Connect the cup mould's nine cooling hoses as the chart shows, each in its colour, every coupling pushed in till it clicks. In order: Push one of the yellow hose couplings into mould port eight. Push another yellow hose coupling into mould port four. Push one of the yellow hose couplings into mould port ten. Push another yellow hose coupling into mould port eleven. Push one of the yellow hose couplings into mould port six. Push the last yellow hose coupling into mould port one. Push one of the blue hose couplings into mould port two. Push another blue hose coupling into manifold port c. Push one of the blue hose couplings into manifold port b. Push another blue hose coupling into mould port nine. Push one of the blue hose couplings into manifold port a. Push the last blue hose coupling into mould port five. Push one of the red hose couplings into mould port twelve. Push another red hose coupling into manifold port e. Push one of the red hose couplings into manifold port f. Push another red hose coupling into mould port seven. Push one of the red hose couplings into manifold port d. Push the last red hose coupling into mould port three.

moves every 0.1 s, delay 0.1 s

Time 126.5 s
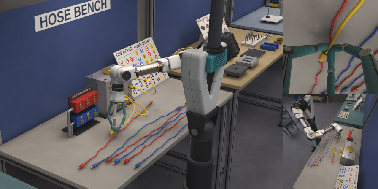C523 R468774776494596473579488440000t500488699i502502699m497503695e562691814

R508458513502514499500
R512462520503520499500
R514468524503523499500
R514475524503525499500
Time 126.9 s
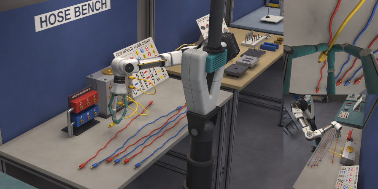C523 R470762780491597476569489429000t500488699i502502699m497503695e567687818

R514477525503526499500
R514479525502526499500
R514480525502526500500
R514480525502526501500m515490493
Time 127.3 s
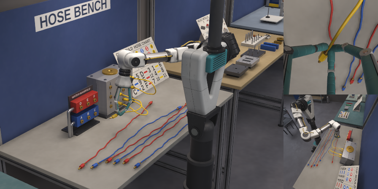C523 R473756788486597481551490414000t500488699i503502699m497503695e573685821

R514481525501526501500
R514480525501525502500
R514480524501525502500
R514480524500525502500
